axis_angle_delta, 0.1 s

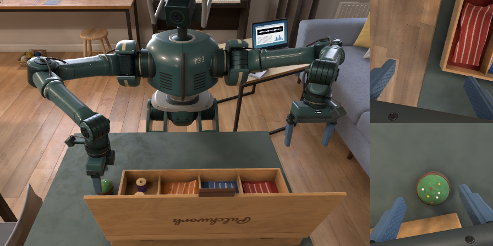R 472 -263 62, 0 -10 -99, -100 0 0, 77. L 462 358 202, 17 0 -98, 0 -100 0, 100. Base. Camera 1060 -9 746, -79 1 -62, 2 100 0

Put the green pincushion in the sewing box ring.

right position: -0.1 0.0 -2.3; rotation: 0.28 -0.46 -0.84 0.1; gripper: 7.5
left position: 0.0 0.0 0.0
base: 0.0 0.0 0.0
